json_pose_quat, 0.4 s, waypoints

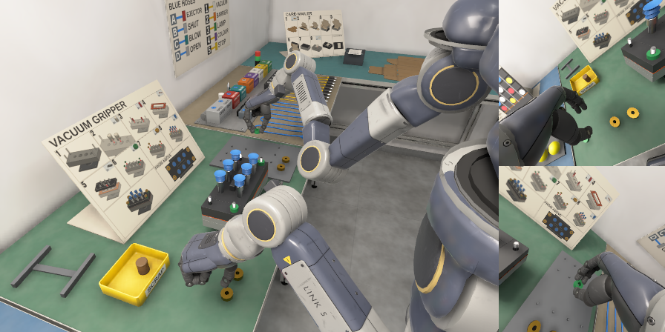R 520 -422 937, 0 0 -100, 100 7 0, 12, tips 15 33 125, 24 59 126, 7 60 125, -10 42 58, -21 42 52. L 395 104 914, 0 0 -100, -100 -6 0, 34, tips 15 -23 125, 24 -71 125, 6 -72 126, -10 -40 66, -21 -39 60. Base. Camera 194 401 1411, 32 -75 -57, -92 -40 0
{"right": {"position": [0.520, -0.422, 0.937], "rotation": [0.001, 0.682, 0.731, 0.001], "gripper": 0.012, "thumb": [0.015, 0.033, 0.125], "index": [0.024, 0.059, 0.126], "middle": [0.007, 0.060, 0.125], "ring": [-0.010, 0.042, 0.058], "little": [-0.021, 0.042, 0.052]}, "left": {"position": [0.395, 0.104, 0.914], "rotation": [0.001, -0.729, 0.684, 0.000], "gripper": 0.034, "thumb": [0.015, -0.023, 0.125], "index": [0.024, -0.071, 0.125], "middle": [0.006, -0.072, 0.126], "ring": [-0.010, -0.040, 0.066], "little": [-0.021, -0.039, 0.060]}, "base": [0.000, 0.000, 0.000]}

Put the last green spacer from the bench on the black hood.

{"right": {"position": [0.518, -0.406, 0.953], "rotation": [0.000, 0.682, 0.731, 0.001], "gripper": 0.000, "thumb": [0.016, 0.041, 0.122], "index": [0.023, 0.054, 0.124], "middle": [0.006, 0.055, 0.124], "ring": [-0.011, 0.042, 0.057], "little": [-0.021, 0.041, 0.053]}, "left": {"position": [0.384, 0.156, 0.880], "rotation": [0.002, -0.713, 0.701, 0.001], "thumb": [0.015, -0.022, 0.124]}}
